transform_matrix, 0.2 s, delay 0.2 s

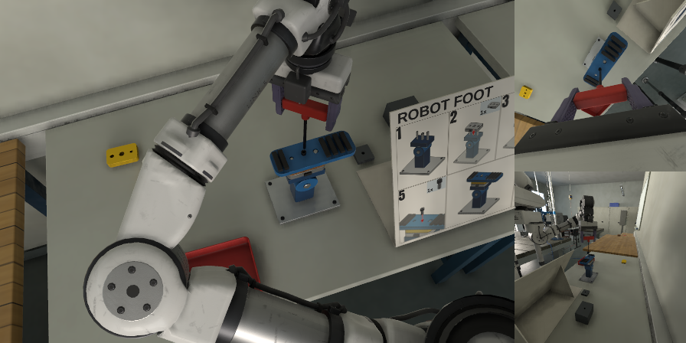R 630 -94 291, 0 0 -100, -88 -48 0, 75. Base. Camera 330 163 785, 45 -23 -86, -57 -82 -8
matrix: 0.483 -0.876 -0.001 0.630 -0.876 -0.483 -0.003 -0.094 0.002 0.003 -1.000 0.291; gripper: 0.075
base: 0.000 0.000 0.000

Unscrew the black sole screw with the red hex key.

matrix: -0.380 -0.925 0.001 0.631 -0.925 0.380 0.002 -0.094 -0.002 0.000 -1.000 0.294; gripper: 0.066
